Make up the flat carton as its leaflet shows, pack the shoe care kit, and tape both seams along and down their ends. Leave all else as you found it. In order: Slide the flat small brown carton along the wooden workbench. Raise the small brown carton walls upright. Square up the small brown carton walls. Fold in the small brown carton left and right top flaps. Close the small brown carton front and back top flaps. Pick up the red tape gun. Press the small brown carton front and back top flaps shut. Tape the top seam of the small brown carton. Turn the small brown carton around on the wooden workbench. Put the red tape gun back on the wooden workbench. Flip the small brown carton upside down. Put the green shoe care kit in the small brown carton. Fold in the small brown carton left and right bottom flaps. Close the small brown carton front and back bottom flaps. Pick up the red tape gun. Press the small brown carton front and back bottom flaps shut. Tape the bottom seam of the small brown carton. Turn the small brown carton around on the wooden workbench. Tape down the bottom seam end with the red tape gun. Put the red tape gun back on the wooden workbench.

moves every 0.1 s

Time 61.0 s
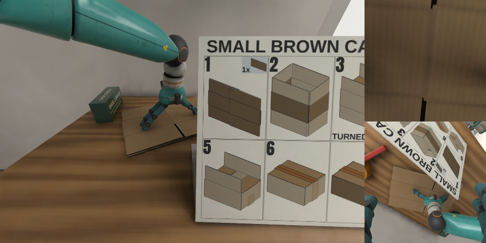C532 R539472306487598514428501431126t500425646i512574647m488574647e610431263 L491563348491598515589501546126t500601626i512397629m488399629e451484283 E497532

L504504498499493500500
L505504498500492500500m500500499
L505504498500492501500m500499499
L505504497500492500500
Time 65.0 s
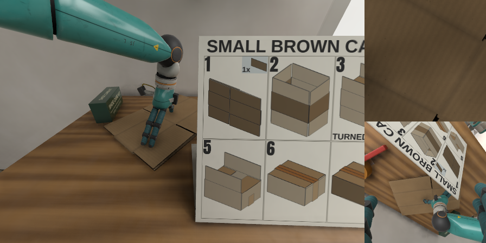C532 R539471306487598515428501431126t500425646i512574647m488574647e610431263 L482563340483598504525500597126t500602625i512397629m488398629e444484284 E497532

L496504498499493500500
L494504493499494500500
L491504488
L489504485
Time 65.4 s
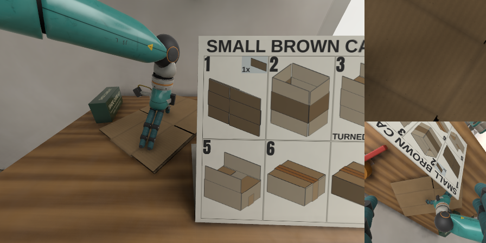C532 R539472306487598514428501431126t500425646i512574647m488574647e610431263 L480563337483599503520500598126t500602625i512397629m488398629e441483284 E497532

L490504484499498500500m500498498
L491505486
L492505487499498501500
L493505488499497501500
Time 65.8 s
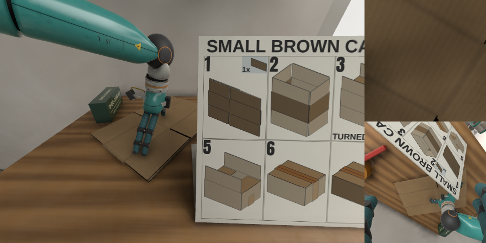C532 R539472306487598514428501431126t500425646i512574647m488574647e610431263 L477563332483599503517500599126t500602625i512397629m488398629e433483284 E497532

L493505488m500497498
L493504488499498500500
L493504487m500498498
L493504487499498501500t500498502m500501500
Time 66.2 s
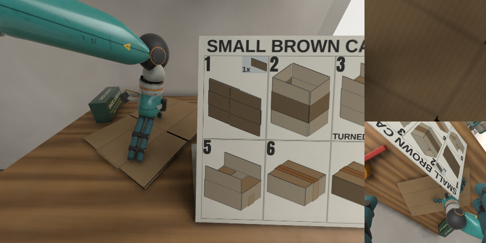C532 R539472306487598514428501431126t500425646i512574647m488574647e610431263 L474563327483599503515499599126t500602625i512397629m488395627e428482283 E497532

L493503487
L495504491m500501500
hold
hold
Lm500498498
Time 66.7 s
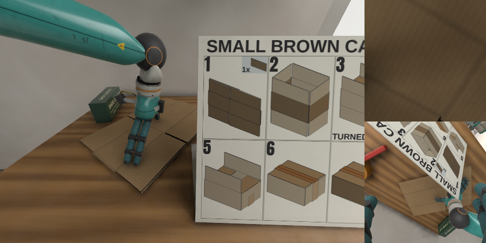C532 R539472306487598514428501431126t500425646i512574647m488574647e610431263 L473563325483598502514500599126t500603625i512397629m488399629e425482283 E497532

L498504498
L493504493500497500500m500497498
L488504488500494500500
L485504486499493500500m500498498
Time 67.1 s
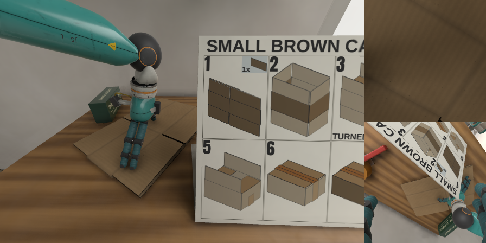C532 R539472306487598514428501431126t500425646i512574647m488574647e610431263 L470563322483599502508499600126t500602625i512397629m488395627e422481282 E497532

L484504486499493501500
L487504484499495501500t500497503e486497496
L490504481499496500500m500501500
L492503480499497500500
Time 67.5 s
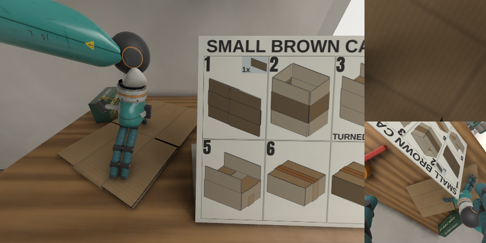C532 R539472306487598514428501431126t500425646i512574647m488574647e610431263 L466563316483599501502500600126t500603625i512397629m488398629e415480280 E497532

L492504480499497501500
L492504480499498501500t500496502
L491504479499498501500m500497498
L490504479m500497497
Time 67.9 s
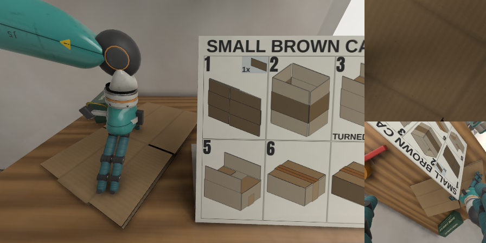C532 R539472306487598514428501431126t500425646i512574647m488574647e610431263 L463563308483598500498500600126t500601626i512397629m488398628e410479278 E497532

L489504478
L489503478t500498502
L489503478
L489504479m500497497
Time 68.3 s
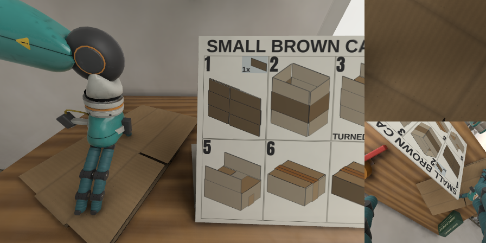C532 R539472306487598514428501431126t500425646i512574647m488574647e610431263 L459563299483598500498500600126t500602626i512397629m488399630e404479276 E497532

L489504480t500498502m500496497
L489503481
L489503482m500496497
L491503482499501500500
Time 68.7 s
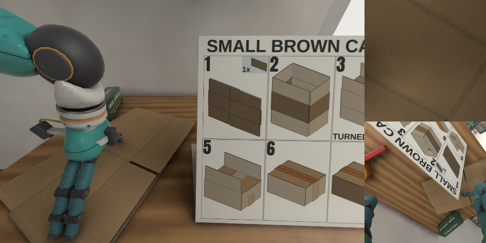C532 R539472306487598514428501431126t500425646i512574647m488574647e610431263 L454563292483598500499500600126t500602625i512397629m488395626e398478273 E497532

L491503483m500502501
L491503483m500503502
L490503482m500503502
L488504482498502500500m500501501e490497492
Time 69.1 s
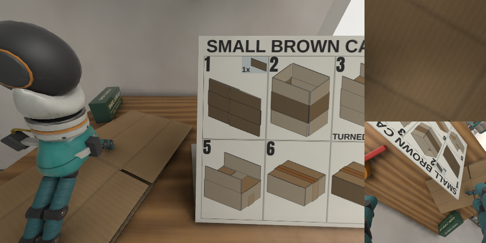C532 R539472306487598514428501431126t500425646i512574647m488574647e610431263 L451563285483599500500500600126t500602625i512397629m488398629e394478270 E497532

L485504482499503500500
L483503482499504501500
L484503483499503501500
L490503489499502500500
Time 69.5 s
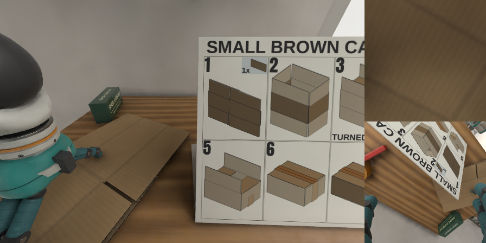C532 R539472306487598514428501431126t500425646i512574647m488574647e610431263 L445563279483599501505500600126t500602625i512397629m488397628e388476265 E497532

hold
hold
Lm500502502
L498503498t500496503
L493503495499503501500m500503502
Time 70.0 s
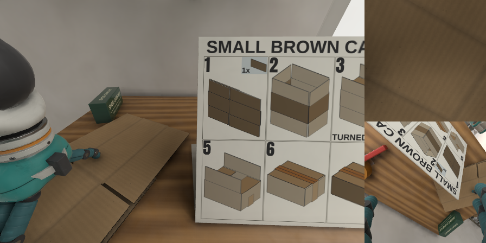C532 R539472306487598514428501431126t500425646i512574647m488574647e610431262 L445563279483599502506499600126t500602625i512397629m488396628e387476264 E497532

L487503490499506501500
L484503488499508501500
L483503490499508500500
L482503493499507500500
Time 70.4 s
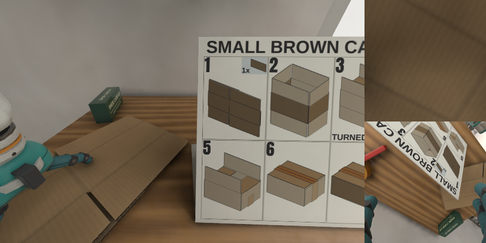C532 R539472306487598514428501431126t500425646i512574647m488574647e610431262 L438563275483599503516500599126t500602625i512397629m488398629e383474260 E497532

L481503495499507501500
L481503497499508501500
L482503497499507500500
L482502497499507500500
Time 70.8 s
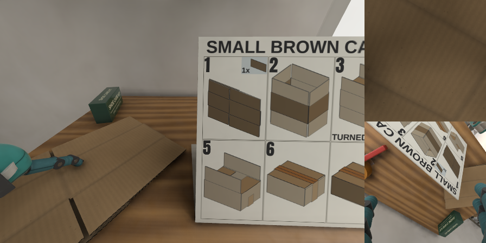C532 R539472306487598514428501431126t500425646i512574647m488574647e610431262 L431563274484599504527500596126t500602625i512397629m488399629e377471254 E497532

L481502498499507501500
L481503499500507501500m500501500e492491489
L480503501500508501500m500499500
L479503502499508500500
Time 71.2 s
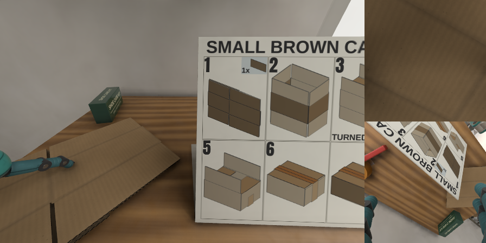C532 R539472306487598514428501431126t500425646i512574647m488574647e610431262 L424563274484598507538500593126t500602626i512397629m488397628e373467249 E497532

L478503502499508500500
L478503501499507501500m500501501
L480503502499507501500m500502501
L480504504499507501500
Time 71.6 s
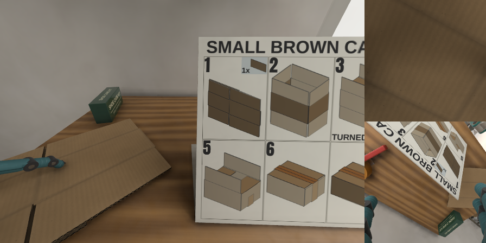C532 R539472306487598514428501431126t500425646i512574647m488574647e610431262 L416563276485599509548499588126t500602626i512397629m488397628e370464243 E497532

L479504505499507501500t500497503
L479503505499507501500m500502501
L480503506499507501500t500497503m500502501
L480503506499506501500
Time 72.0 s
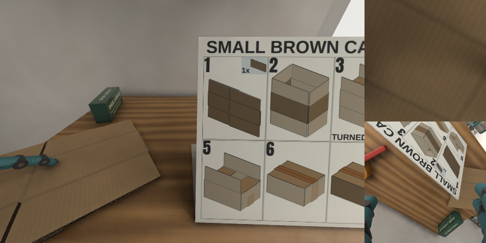C532 R539472306487598514428501431126t500425646i512574647m488574647e610431263 L408563278486598510557500582126t500603625i512397629m488398629e367462238 E497532

L480503506499506501500
L480504506499506500500
L481504506500506500500
L480504506500505501500m500500499
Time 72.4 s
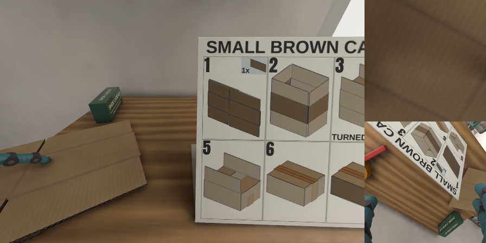C532 R539472306487598514428501431126t500425646i512574647m488574647e610431263 L401563281487598511564500577126t500603625i512397629m488399629e366460234 E497532

L481504506500505501500t500496503m500499499
L481504507500505501500
L482504506500505500500t500495504
L488504503499503500500m500499499
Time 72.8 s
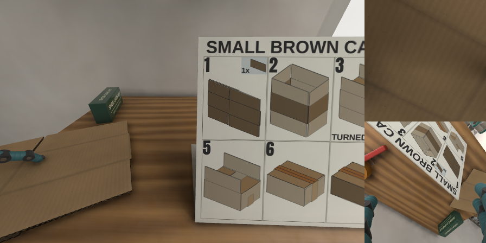C532 R539472306487598514428501431126t500425646i512574647m488574647e610431263 L394563284488598512570500572126t500602625i512397629m488398629e365459232 E497532

L494504501
hold
hold
L497498500
L497491500
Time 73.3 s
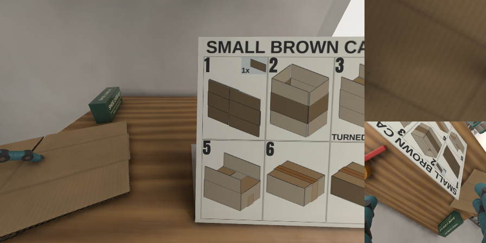C532 R539472306487598514428501431126t500425646i512574647m488574647e610431263 L394563284488599512570500571126t500601626i512397629m488398629e365458231 E497532

L499481500
L500473501t500501499
L500470500t500503497m500499499
L500471500
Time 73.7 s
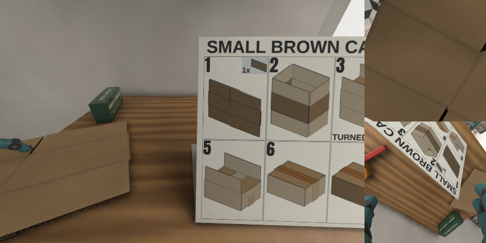C532 R539472306487598515428501431126t500425646i512574647m488574647e610431262 L393552284487598512570500572126t500600627i512397629m488399629e364454227 E497532

L499471500t500502498
L500473500
L500484499
L500495500
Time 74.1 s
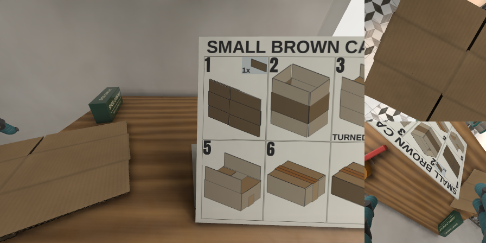C532 R539472306487598515428501431126t500425646i512574647m488574647e610431262 L393542284487598512570500572126t500601626i512397629m488399629e364450222 E497532

L500500500
hold
hold
B500501499
B499504498
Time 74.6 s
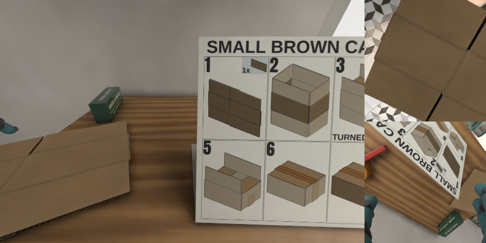C532 R539472306487598514428501431126t500425646i512574647m488574647e610431262 L393542284487598512570501572126t500601626i512397629m488399629e364450222 E497532

B498507497
B497509496
B497512495
B496514493
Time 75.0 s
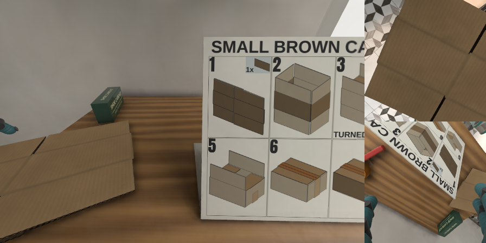C532 R539472306487598514428501431126t500425646i512574647m488574647e610431262 L393542284487598512570501572126t500601626i512397629m488399629e364450222 E497532

B496517492
B495519491
B495522490
B494524489
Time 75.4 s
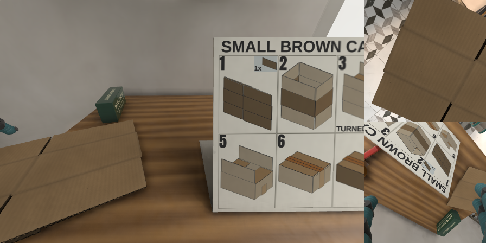C532 R539472306487598514428501431126t500425646i512574647m488574647e610431262 L393542284487598512570501572126t500601626i512397629m488399629e364450222 E497532

B493526488
B493528487
B492530486
B492531485
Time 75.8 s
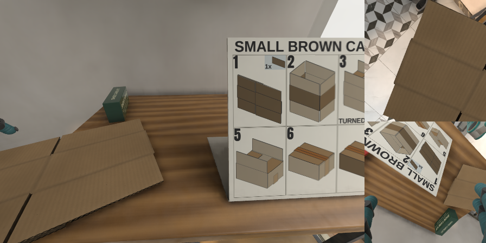C532 R539472306487598514428501431126t500425646i512574647m488574647e610431262 L393542284487598512570501572126t500601626i512397629m488399629e364450222 E497532

B492533484
B491534484
B491536483
B491537483
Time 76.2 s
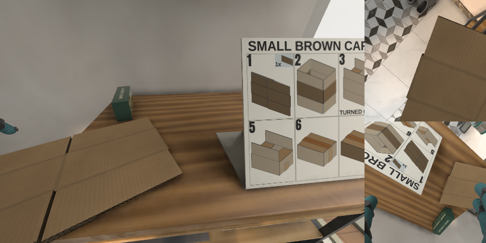C532 R539472306487598514428501431126t500425646i512574647m488574647e610431262 L393542284487599512570501572126t500601626i512397629m488399629e364450222 E497532

B491538482
B490539482
B490540481
B490540481
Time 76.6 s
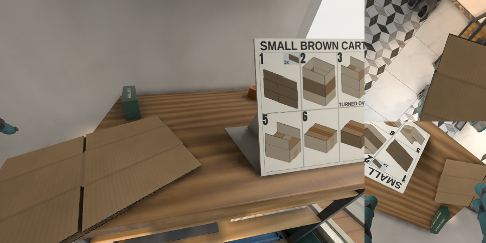C532 R539472306487598514428501431126t500425646i512574647m488574647e610431262 L393542284487599512570501572126t500601626i512397629m488399629e364450222 E497532

B490540481
B490540482
B490540482
B490540481
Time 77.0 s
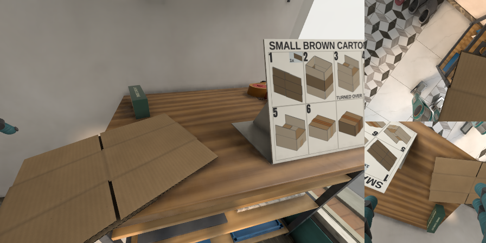C532 R539472306487598514428501431126t500425646i512574647m488574647e610431262 L393542284487599512570501572126t500601626i512397629m488399629e364450222 E497532

B490539481
B490538482
B490538482
B491537483
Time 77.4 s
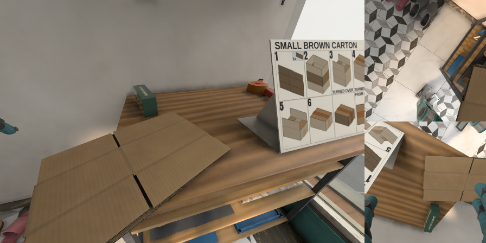C532 R539472306487598514428501431126t500425646i512574647m488574647e610431262 L393542284487599512570501572126t500601626i512397629m488399629e364450222 E497532

B491536483
B492534484
B492533484
B492531485
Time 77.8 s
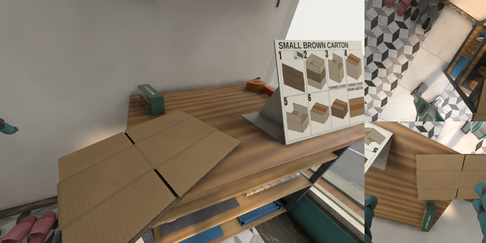C532 R539472306487598514428501431126t500425646i512574647m488574647e610431262 L393542284487599512570501572126t500601626i512397629m488399629e364450222 E497532

B492530486
B493528487
B493526488
B494523489
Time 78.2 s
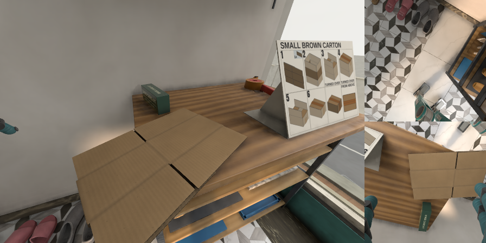C532 R539472306487598514428501431126t500425646i512574647m488574647e610431262 L393542284487599512570501572126t500601626i512397629m488399629e364450222 E497532

B495521490
B495519491
B495517492
B496514494
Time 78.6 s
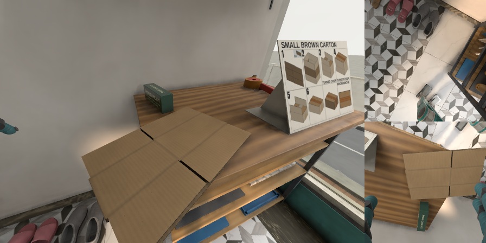C532 R539472306487598514428501431126t500425646i512574647m488574647e609431262 L393542284487599512570501572126t500601626i512397629m488399629e363450222 E497532

B497511495
B498509496
B499506497
B499503498
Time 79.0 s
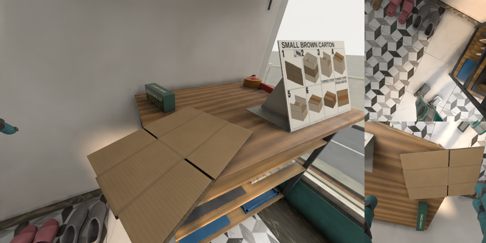C532 R539472306487598514428501431126t500425646i512574647m488574647e610431262 L393542284487599512570501572126t500601626i512397629m488399629e364450222 E497532

hold
hold
hold
hold
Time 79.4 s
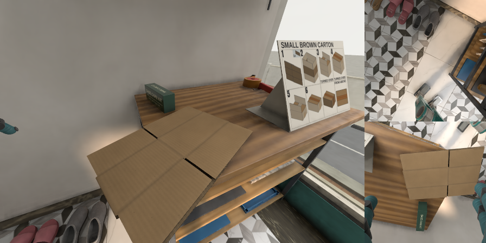C532 R539472306487598514428501431126t500425646i512574647m488574647e610431262 L393542284487598512570501572126t500601626i512397629m488399629e364450222 E497532

hold
hold
hold
Lt500500501i500501501m500499500
Lt500495505i500507505m500505504
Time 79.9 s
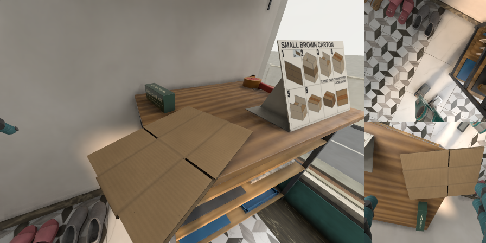C532 R539472306487598514428501431126t500425646i512574647m488574647e610431262 L393542284487599512570501572126t500601626i512397629m488398629e364450222 E497532

Lt500486512i500516511m500516511
Lt500478517i500523515m500524516
Lt500479515i500522513m500522513
hold
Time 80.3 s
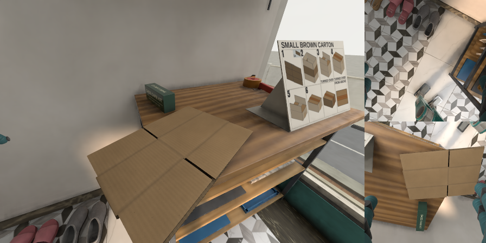C532 R539472306487598514428501431126t500425646i512574647m488574647e610431262 L393542284487599512570501572126t500579644i512421645m488422645e364450222 E497532

Lt500493503
hold
hold
hold
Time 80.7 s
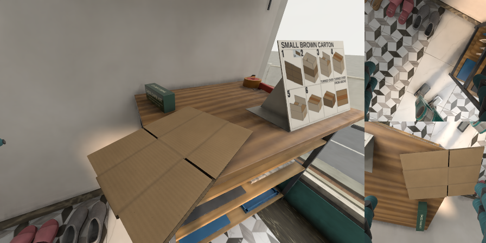C532 R539472306487598514428501431126t500425646i512574647m488574647e610431262 L393542284487599512570501572126t500575645i512426647m488426646e364450222 E497532

L501501498499500499500
L503504495497499498500
L505508490495497497500
L509511485493496495500
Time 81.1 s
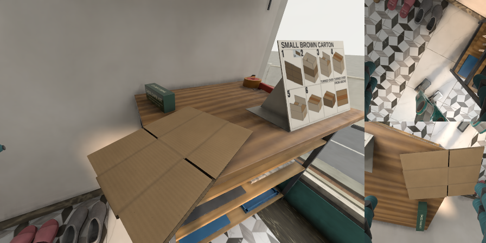C532 R539472306487598514428501431126t500425646i512574647m488574647e610431262 L395544281491599506568502573126t500575645i512426647m488426646e364450222 E497532

L512513481491496493500
L515514477489495491500
L517515473487493490500
L521515470485491488500
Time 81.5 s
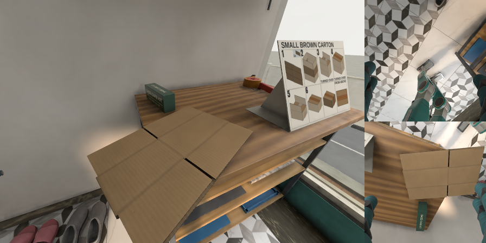C532 R539472306487598514428501431126t500425646i512574647m488574647e610431262 L402550269504599488561507579126t500575645i512426647m488426646e364452224 E497532

L525515467484490487500e498512502
L528513465482490486500
L531509464480488484500
L534505465480486483500
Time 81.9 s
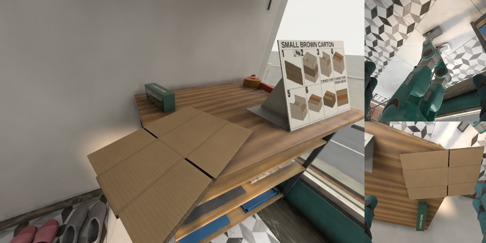C532 R539472306487598514428501431126t500425646i512574647m488574647e610431262 L416555254530589464550517585126t500575645i512426647m488426646e363457226 E497532

L535502467479485483500e498517501
L537498469478483482500
L538495473477482481500
L537491479477480481500
